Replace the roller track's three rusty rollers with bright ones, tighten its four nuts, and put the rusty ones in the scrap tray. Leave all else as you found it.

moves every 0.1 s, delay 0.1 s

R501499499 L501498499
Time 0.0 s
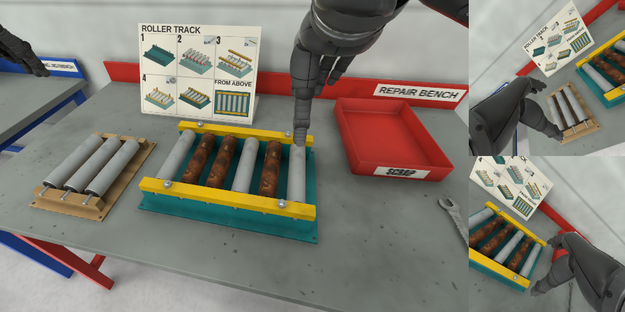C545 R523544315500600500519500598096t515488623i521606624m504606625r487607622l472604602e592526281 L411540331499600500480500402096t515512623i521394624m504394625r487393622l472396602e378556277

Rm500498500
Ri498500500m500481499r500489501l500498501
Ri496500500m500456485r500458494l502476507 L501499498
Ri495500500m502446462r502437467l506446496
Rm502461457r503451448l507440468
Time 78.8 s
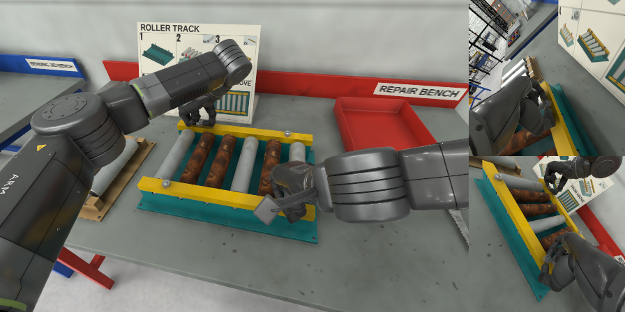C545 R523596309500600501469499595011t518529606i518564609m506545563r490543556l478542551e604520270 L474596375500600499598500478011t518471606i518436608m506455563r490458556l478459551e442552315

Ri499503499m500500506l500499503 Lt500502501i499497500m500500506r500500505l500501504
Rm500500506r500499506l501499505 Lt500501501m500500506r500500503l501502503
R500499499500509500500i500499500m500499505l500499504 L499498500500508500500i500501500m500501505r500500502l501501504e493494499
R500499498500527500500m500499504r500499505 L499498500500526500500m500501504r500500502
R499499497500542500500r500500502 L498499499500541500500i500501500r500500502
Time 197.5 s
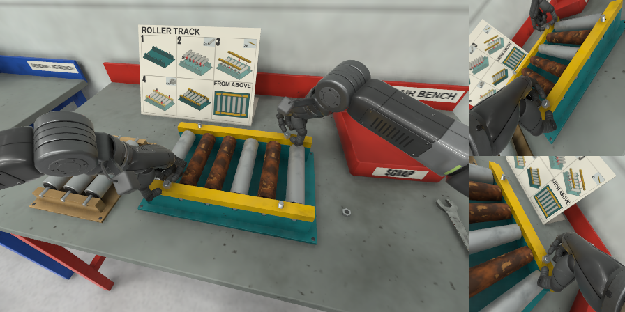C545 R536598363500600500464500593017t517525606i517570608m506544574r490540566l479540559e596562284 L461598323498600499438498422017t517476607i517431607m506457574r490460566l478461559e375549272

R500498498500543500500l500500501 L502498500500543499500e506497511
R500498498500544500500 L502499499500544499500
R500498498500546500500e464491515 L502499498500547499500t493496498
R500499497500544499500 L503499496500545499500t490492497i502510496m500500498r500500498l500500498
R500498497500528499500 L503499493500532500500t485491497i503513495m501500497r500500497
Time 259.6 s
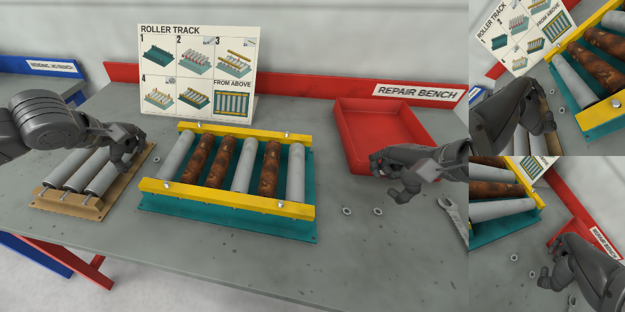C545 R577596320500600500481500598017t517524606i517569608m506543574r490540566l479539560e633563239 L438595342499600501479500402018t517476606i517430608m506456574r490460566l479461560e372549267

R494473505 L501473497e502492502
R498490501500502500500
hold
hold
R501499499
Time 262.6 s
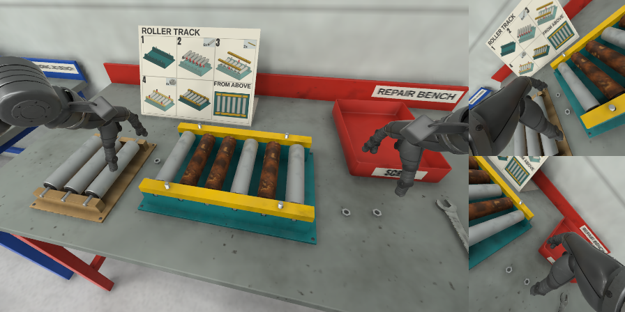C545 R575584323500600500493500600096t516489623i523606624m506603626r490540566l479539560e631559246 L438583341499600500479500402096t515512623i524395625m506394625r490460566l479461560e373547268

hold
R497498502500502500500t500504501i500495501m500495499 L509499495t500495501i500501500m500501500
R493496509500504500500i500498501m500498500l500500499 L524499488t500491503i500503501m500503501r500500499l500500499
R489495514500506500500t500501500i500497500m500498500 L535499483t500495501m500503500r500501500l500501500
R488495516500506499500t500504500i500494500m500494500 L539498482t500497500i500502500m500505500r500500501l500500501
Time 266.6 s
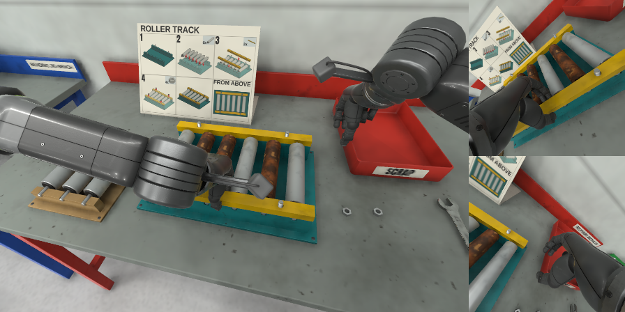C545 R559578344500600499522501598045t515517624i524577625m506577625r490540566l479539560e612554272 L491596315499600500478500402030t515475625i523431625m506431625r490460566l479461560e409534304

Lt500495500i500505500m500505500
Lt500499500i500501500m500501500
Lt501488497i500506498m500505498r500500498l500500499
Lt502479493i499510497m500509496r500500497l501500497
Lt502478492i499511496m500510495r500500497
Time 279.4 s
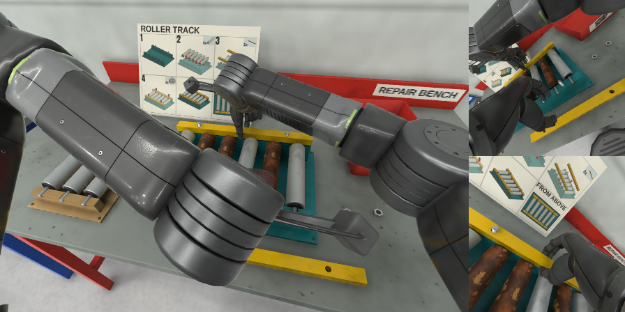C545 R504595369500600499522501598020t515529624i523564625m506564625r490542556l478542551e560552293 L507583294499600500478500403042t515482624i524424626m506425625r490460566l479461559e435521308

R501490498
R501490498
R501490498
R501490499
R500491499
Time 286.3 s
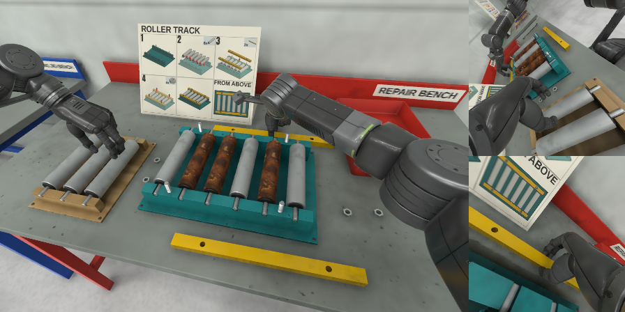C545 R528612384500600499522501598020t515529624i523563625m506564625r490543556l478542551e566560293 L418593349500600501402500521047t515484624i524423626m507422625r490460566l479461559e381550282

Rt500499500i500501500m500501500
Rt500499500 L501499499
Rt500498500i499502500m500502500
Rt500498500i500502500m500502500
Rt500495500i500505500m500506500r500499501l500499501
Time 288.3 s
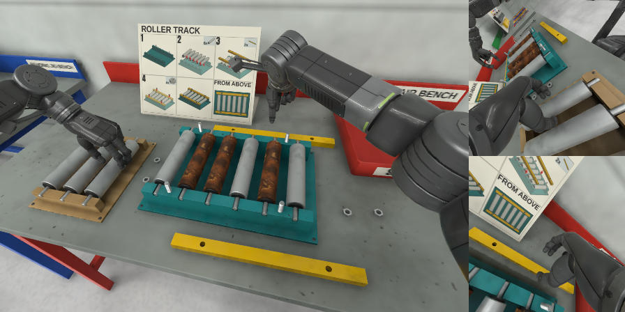C545 R527591383500600500522500598045t515517625i523577626m506576626r490540566l479539560e566548293 L418602349500600501402500521048t515484624i524422626m507421625r490460566l479461559e382553282

R487489487503487496500 L501507499
R484497487503484495500 L501504500
R483498487503484495500 Lt500497500i500503500m500503500
R484497487503484495500 Lt500495500i500506500m500505500
R484497487503484495500 Lm500505500
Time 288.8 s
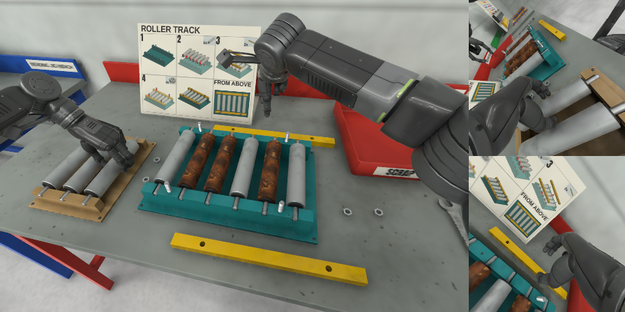C545 R520581377506600504501496600046t515516624i523577626m506577626r490540566l479539560e570545292 L418606349500600501402500521047t515484624i524422626m507422625r490460566l479461559e382554282

R484497487503484495500 Lt500496500i500506500m500505500
R483499487504484495500i500501500m500501500 Lt500496500i500506500m500505500
R484499487504484496500 Lt500501500i500501500m500505500
R484499487503484496500e503498499 Lt501495499i500504499m500503499
R484498487503484495500 Lt502482496i499510497m499507497r500499498l500500498
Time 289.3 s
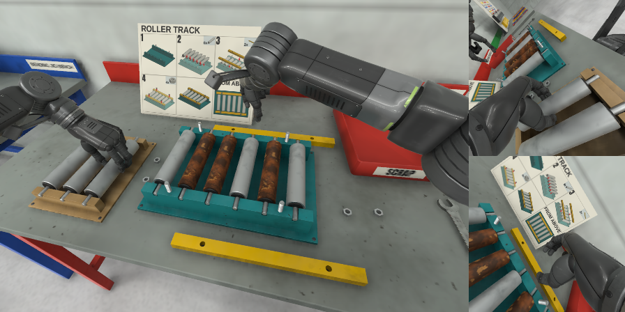C545 R512581372513598513474491596047t515516624i523578626m506578626r490540566l479539560e574545292 L418606349500600501402500521037t515480625i524429626m507428626r490460566l479461559e382554282

R484498488503484495500 Lt503471492i498515496m499512495r500500497
R484499487503484495500 Lt503469490i498516495m499514495r500500497l501500497
R484499487503484495500t500499500 Lt503469490i498517495m499515495r500500497
R484499486503483495500 Lr500500497l501499498
R485499486503484496500 Lr500500497l500500498
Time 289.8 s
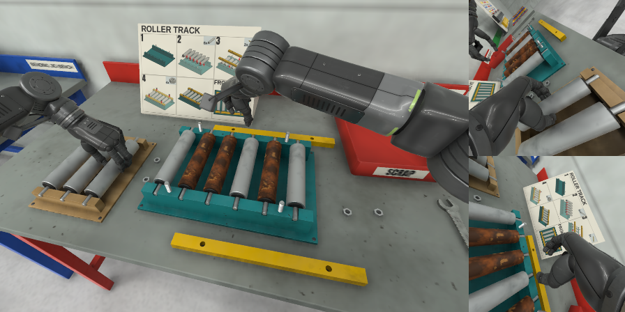C545 R502581365517596524444489582047t515516624i523578626m506578626r490540566l479539560e575545291 L418606349500600501402500521033t515478624i524430625m506429625r490460562l479461556e382554282

R486499486503484496500 Lr500500497l500500498
R486498487503484495500
R485497486504483495500 Lr500499497l500499498
R484497486504484495500e497497500
R485498487503484495500
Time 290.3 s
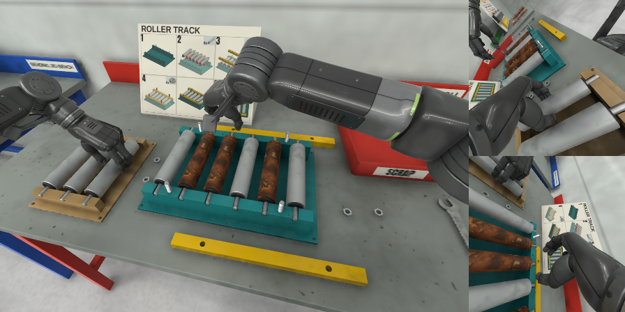C545 R495581360517593533424491564048t515515624i523578626m506578626r490540566l479539560e575545291 L418606349500600501402500521033t515478624i524430625m506430625r490460559l479460554e382554282

R485498487503484495500i500501500m500501500 Lr500499499l500499498
R485498488503484495500
R484498487503484495500
R484498487503484496500 Lr499498499
R485499487503485496500
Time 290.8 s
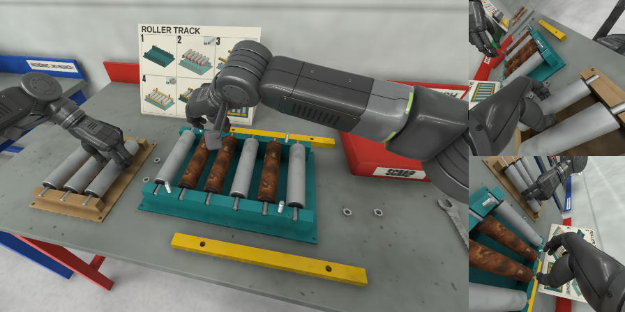C545 R486580354514589544407497536049t515515624i523579626m506579626r490540566l479539560e573544292 L418606349500600501402500521033t515478624i524430625m506430625r490458556l478458551e382554282

R486508489502490497500
R487518490e492506502
R487524490
R488521491
R493514493
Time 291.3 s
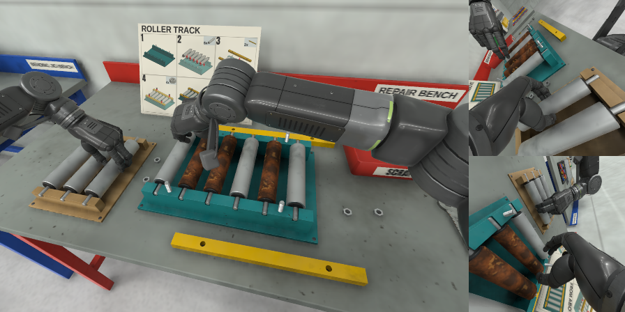C545 R479585349511587549402500521049t515515624i523579626m506579626r490540566l479539560e569547293 L418606349500600501402500521033t515478624i524430625m506430625r490457556l478458551e382554282

hold
hold
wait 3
L501498498
hold
hold
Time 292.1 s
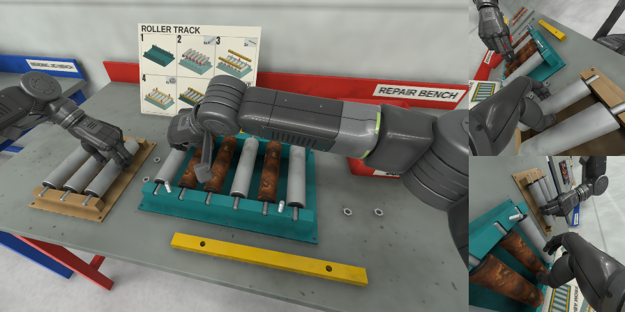C545 R476590347511587549402500522049t515515624i523579626m506579626r490540566l479539560e568549293 L418606349500600501402500521033t514478624i523430625m506430625r490457556l478458551e382554282

R500505499m500499500
R500512498
R500514498 Lt502469490m500514495
R500512498
R500511498
R501510498
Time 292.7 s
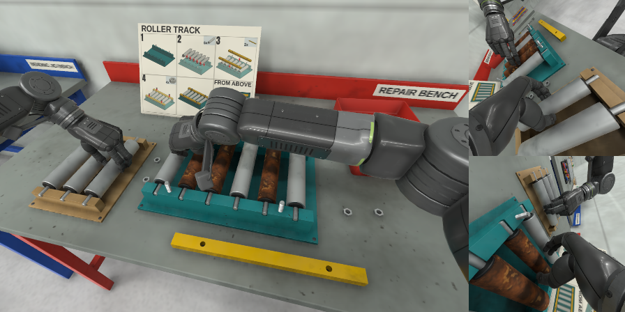C545 R476595347511587549402500522048t515515624i523579626m506578626r490540566l479539560e568552293 L418606349500600501402500521033t514478624i523430625m506430625r490457556l478458551e382554282

R501510499
R501510499
R500506499 L501498499
Rm500503500
Ri501500500
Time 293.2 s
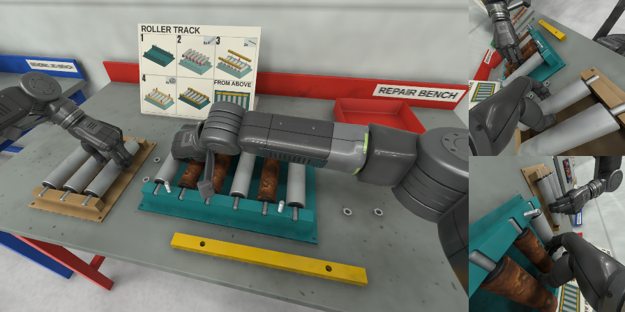C545 R476600347510587549402499522047t515515624i523578626m506575625r490540566l479539560e568555293 L418606349500600501402500521033t514478624i523430625m506430625r490457556l478458551e381554282

Rt500503500i500497500m500498500
Rt500505500i500495500m500496500
Ri500494500m500496500
Rt500504500i500494500m500496501
Rt500499500i500494500m500502501
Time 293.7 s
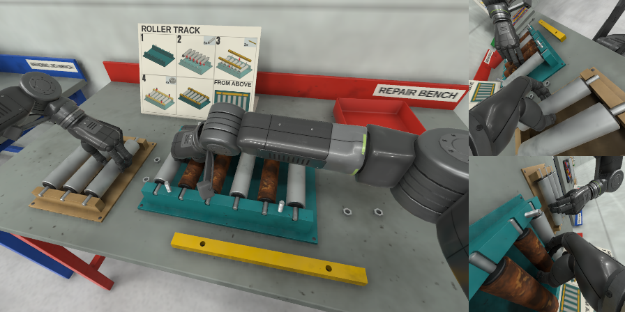C545 R476601347510587549402500522038t515519624i524573626m506571625r490540566l479539560e568555293 L418606349500600501402500521033t514478624i523430625m506429625r490457556l478458551e382554282

Rt500501500i500499500m501500500
Rt501513498i499494499m500494498r500500499l500500499
Rt502525494i499489497m500489496r500500497l501500497
Rt503532490i498484495m499485494
Rr500500497l501501497
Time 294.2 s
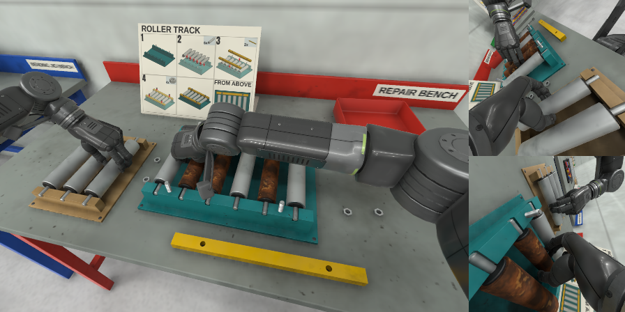C545 R476601347511587549402500522034t514521624i524570626m506570625r490540564l479539559e568555293 L418606349500600501402500521033t514478624i523430625m506429625r490457556l478458551e382554282

Rt504532490i498483495m499484494r500500497l501500497
Rl500500498
Rm500485495r500500497l500500498
hold
Rt503532490r500501497l500501498
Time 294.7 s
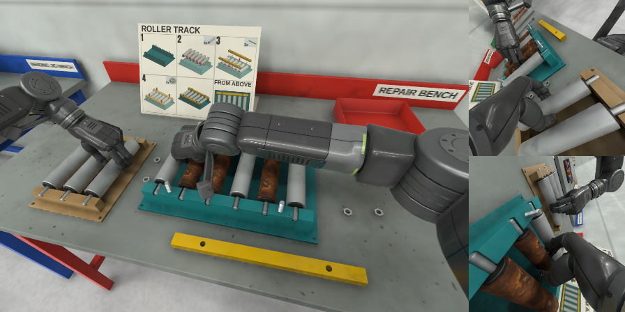C545 R476601347511587549402500522033t515521624i523569625m506569625r490540560l479539554e568555293 L418606349500600501402500521033t514478624i523430625m506429625r490457556l478458551e382554282

R501498499 L501497499
R501496499 L501495499
R501493499r500501499l500501499 L501493498
R501489499 L501492498
R501487498 L501491499
R501488497i498484495r499501499l500501499 L501491499
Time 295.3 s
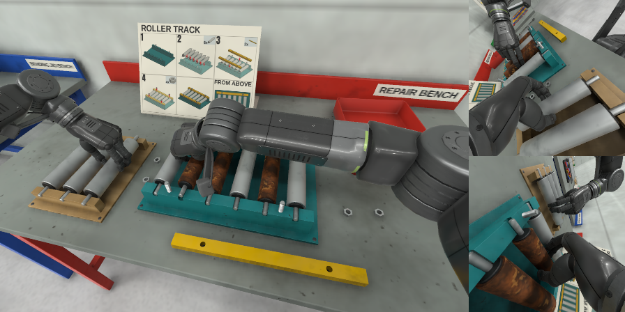C545 R476599347511587549402500522033t515521624i524569625m506569625r490541557l478541552e568554293 L418604348500600501402500521033t514478624i523430625m506430625r490457556l478458551e382554281

R501488497 L501488499
R501483497e498489500 L501479498
R501478498 L500469498
R501475499 L501465498
R501476499 L501465498e503488504
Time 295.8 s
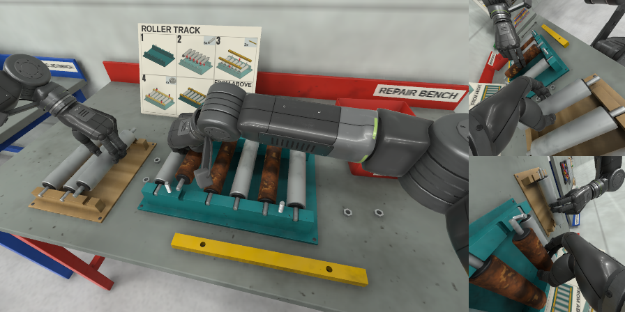C545 R476591346511587549402500522033t515521624i524569625m506569625r490542556l478542551e568550293 L418595348500600501402500521033t514478624i524430625m506429625r490457556l478458551e382552281

R500476499 L502466499
R501478498 L501468499
R501484498 L501478499
hold
hold
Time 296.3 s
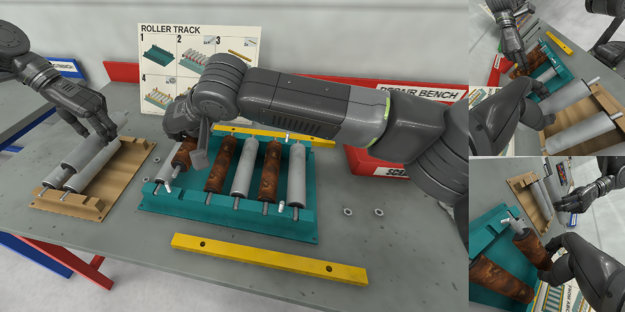C545 R476582346511587549402500522033t515521624i524569625m506569625r490542556l478542551e568545293 L418582349500600501402500521033t513478624i524430625m506429625r490457556l478458551e383547283

R500498498
hold
hold
Lt504469490
hold
R504497499
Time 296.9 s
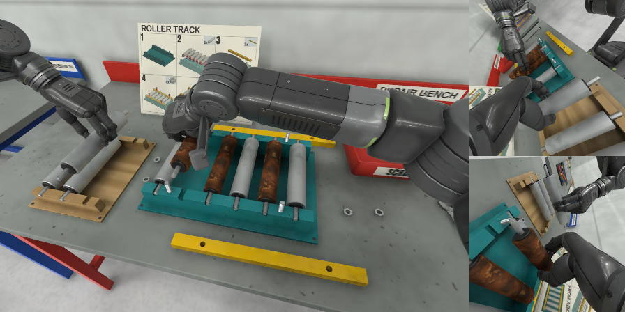C545 R476582346511587549402500522033t515521624i524569625m506569625r490542556l478542551e568545292 L418582349500600501402500521033t514478624i524430625m506429625r490457556l478458551e383547283

R520497500500500499500
R537497500e528498495
R547498500500500498500
R548498500500499498500 L504496498
R547497501499499497500 L512496498
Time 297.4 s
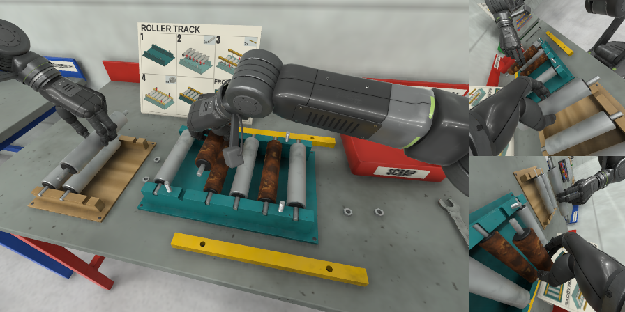C545 R489582347512586549402502522033t515521624i524569625m506569625r490542556l478542551e578544290 L418582348500600501402500521033t514478624i524430625m506429625r490457556l478458551e383547283

R547497502 L523497499
R545497501499500498500e529499487 L530497499
R545497501499500497500 L531497499
R544497501 L530497498
R545499500500499497500 L529498499
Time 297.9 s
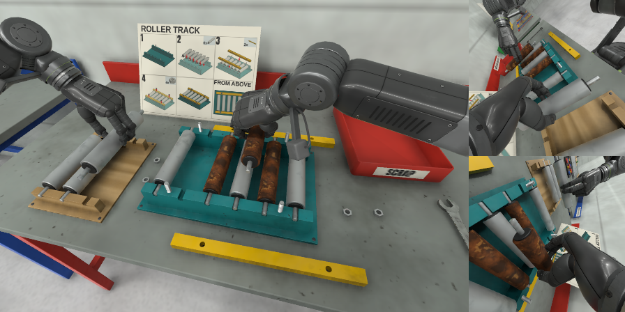C545 R515582349516586548402507520033t515521624i524569625m506569625r490542556l478542551e595545284 L430582349500600501402500521033t514478624i524430625m506429625r490457556l478458551e384547285

R546498500499499497500 L529497499e508497509
R547497500 L530497498
R547497500500500498500e523500482 L531497498
R546497500500500497500 L531498498
R546496501500500497500 L530498499
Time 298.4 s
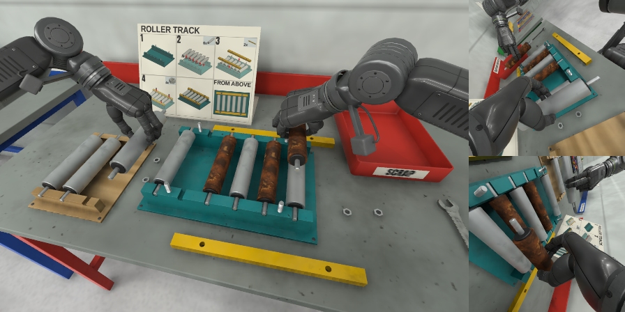C545 R539582349519586547402511519033t515521624i524569625m506569625r490542556l478542551e609547274 L446582349500600501402500521033t514478624i524430625m506429625r490457556l478458551e388546289

R546498501499500497500 L530498499
R544500504499499497500 L530497499
R544500509499499497500 L530497498e512496510
R543501512499499497500 L529498498
R543500512500499496500e504500496 L529498499
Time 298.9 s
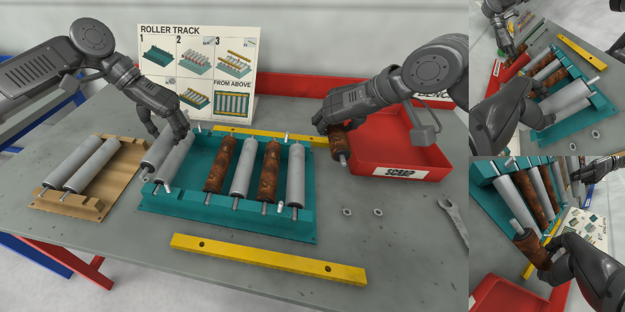C545 R562583353523586546403516518033t515521624i524569625m506569625r490542556l478542551e617549267 L461582349500600501402499521033t514478624i524430625m506429625r490457556l478458551e393546295

R543500512500499496500 L529498499
R544499512500500496500 L527499499
R543499512500500497500 L518503498
R542500512500499497500 L508508498
R542500512499499496500e494497506 L502510498t505469490e501502501
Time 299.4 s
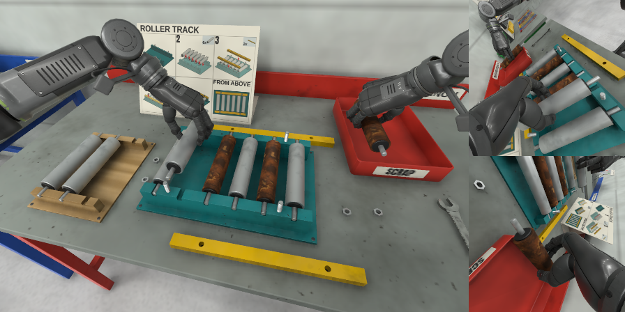C545 R585584360527585546404522516033t515521624i524569625m506569625r490542556l478542551e618550265 L473584349500600501402499521033t514478624i524430625m506429625r490457556l478458551e399545300

R542499512499499496500 L501510498
R544498512500499496500t501532490i498484496r500501500 L502510498
R543500511500499496500 L503511498
R543499511500499496500 L503510499
R541499511500499496500 L503509499
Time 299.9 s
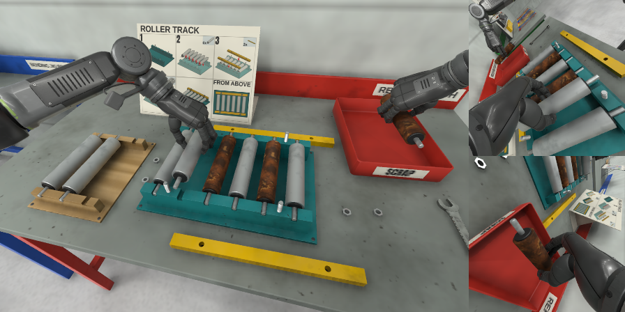C545 R606585366531584546405527514033t515522624i524569626m506569625r490543556l478542551e615549269 L474590349500600501402500521033t515478624i524430625m506430625r490457556l478458551e400548300

R528505506 L502505499
R514513501
R508518499
R507517499
R507517498
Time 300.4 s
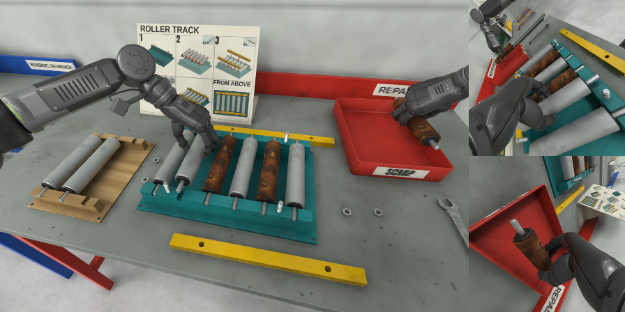C545 R619590370533583546406530513033t514522624i524569626m506569625r490543556l478542551e609550274 L475593349500600501402500521033t515478624i524430625m506430625r490457556l478458551e400549300

R507516498
R505510498
hold
hold
hold
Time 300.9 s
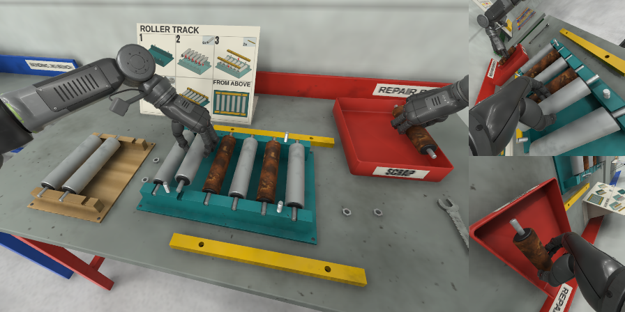C545 R622598370533583546406531513033t514522624i524569626m506569625r490543556l478542551e608554275 L475593349500600501402500521033t515478624i524430625m506430625r490457556l478458551e400549300

Lt503469490
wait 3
R497497497
R497496497 L499498499
R498497497
hold
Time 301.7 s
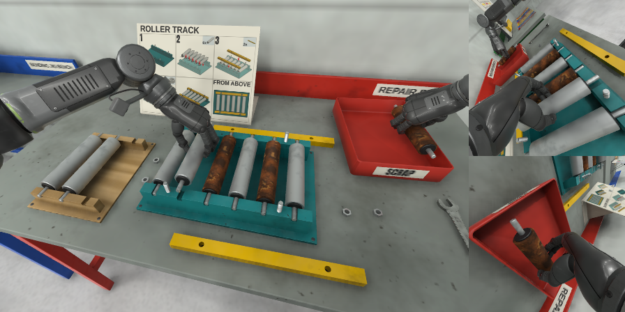C545 R622597370533582546406531513033t514522624i524569626m506569625r490543556l478542551e609554275 L475593349500600501402500521033t515478624i524430625m506430625r490457556l478458551e400549300

L499497498
hold
R499498498 L499498498
R499500498t503531490m499484494 L499501498
R498502498 L499503498
R499503498 L499503498t502469490
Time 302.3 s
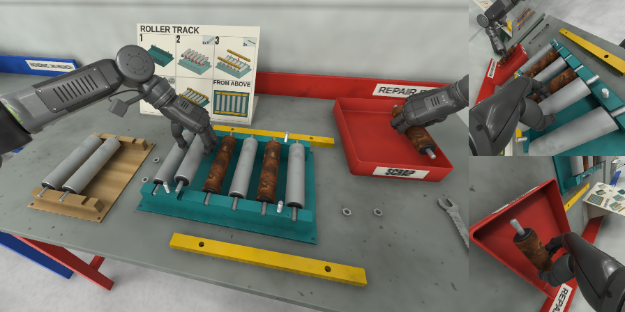C545 R622598370533582546406531513033t514522624i524569626m506569625r490543556l478542551e609554275 L475594348500600501402500521033t515478624i524430625m506430625r490457556l478458551e399549300

R499503498 L499502498
R499503498 L500501498
R499503498 L500501499
R499503498 L500502499
R499502498 L499502499
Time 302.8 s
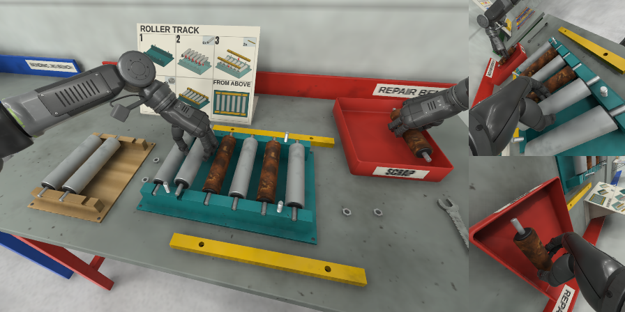C545 R622601370533583546406531513033t515522624i524570626m506569625r490543556l478542551e609556275 L475596348500600501402500521033t514478624i524430625m506429625r490457556l478458551e399550300

R499502498 L500501498
R499502498 L500501499
R499502498 L500502499
R499502499 L499502499
R499503498 L499502498
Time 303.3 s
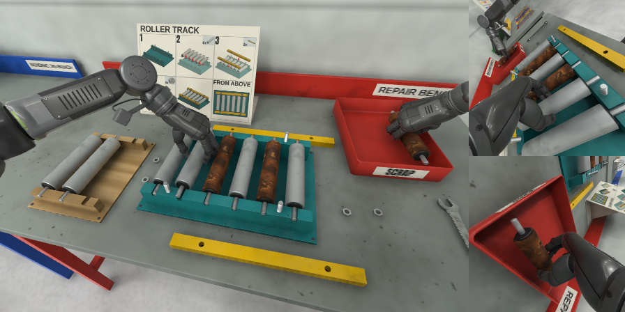C545 R622603370533582546406531513033t515522624i524570626m506569625r490543556l478542551e609557275 L475598348500600501402500521033t514478624i524430625m506429625r490457556l478458551e399551300

R499503498 L499502498
R499502498e496498503 L500502498
R499501498 L499502499
R499501498 L499502499
R500502498 L500502499
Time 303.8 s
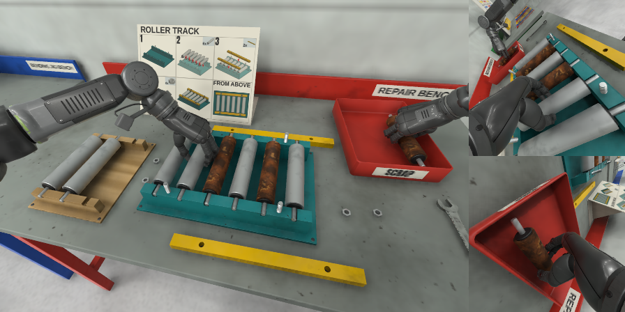C545 R622606371533583546406531513033t515522624i524570626m506569625r490543556l478542551e608557275 L475601348500600501402500521033t514478624i524430625m506430625r490457556l478458551e399552300

R499496498 L500498499
hold
hold
hold
hold
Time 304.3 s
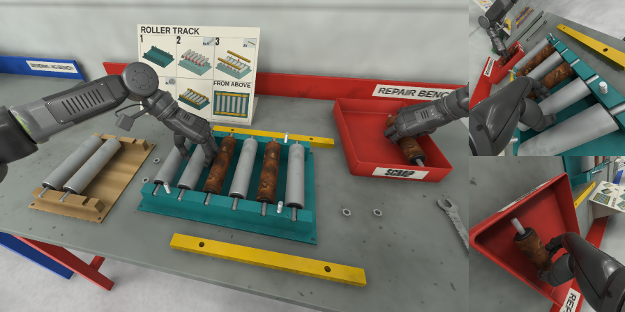C545 R622607371533582546406531513033t515522624i524570626m506569625r490543556l478542551e608558275 L475601349500600501402500521033t514478624i524430625m506430625r490457556l478458551e399553300

hold
L499498499
R499499499
R500501499
R499502499t501531490i498483495m500485494
R499501498
R498501498
R499501498
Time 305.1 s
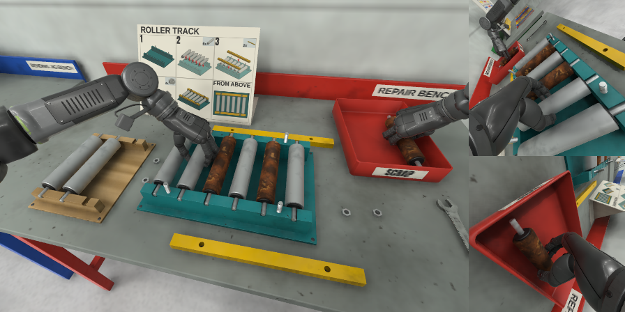C545 R622608371533582546406531513033t515522624i524569626m506569625r490543556l478542551e607558276 L475601348500600501402500521033t514478624i524430625m506430625r490457556l478458551e399553300

R499501499
R499501499
R499497498
hold
hold
hold
